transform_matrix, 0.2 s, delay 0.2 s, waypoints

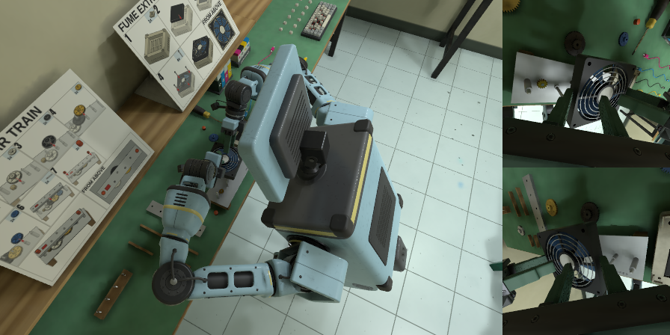R 443 -109 942, 0 55 -83, 1 -83 -55, 42. L 442 -12 943, 1 -53 -85, 1 -85 53, 42. Base. Camera 157 432 1892, 16 -45 -88, -94 -34 0
right matrix: 1.000 0.013 0.001 0.443 0.010 -0.832 0.555 -0.109 0.008 -0.555 -0.832 0.942; gripper: 0.042
left matrix: 1.000 0.014 0.007 0.442 0.016 -0.847 -0.531 -0.012 -0.001 0.531 -0.847 0.943; gripper: 0.042
base: 0.000 0.000 0.000

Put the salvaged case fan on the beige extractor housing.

right matrix: 1.000 0.004 0.005 0.443 0.001 -0.817 0.577 -0.104 0.006 -0.577 -0.817 0.943; gripper: 0.040
left matrix: 1.000 0.011 0.006 0.442 0.012 -0.834 -0.551 -0.017 -0.001 0.551 -0.835 0.943; gripper: 0.040
base: 0.000 -0.004 -0.003
